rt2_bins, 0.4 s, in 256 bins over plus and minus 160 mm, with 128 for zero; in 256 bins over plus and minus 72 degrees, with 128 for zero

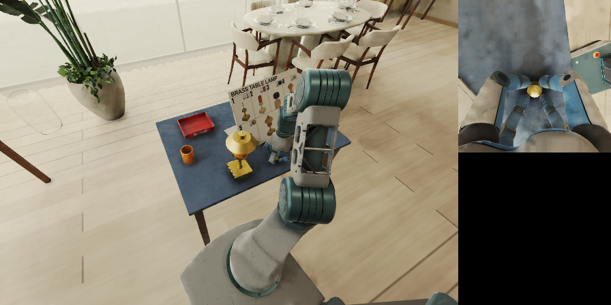R 365 -382 19, 0 0 -100, -37 93 0, 32, tips 0 -24 158, 25 0 158, 0 26 157, -26 0 157. Base. Camera 4 121 744, 54 -35 -77, -55 -84 0

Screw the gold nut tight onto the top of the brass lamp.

0 128 128 128 128 128 128 243 128 131 127 124 128 126 128 125 127 132 128 126 128 128 128
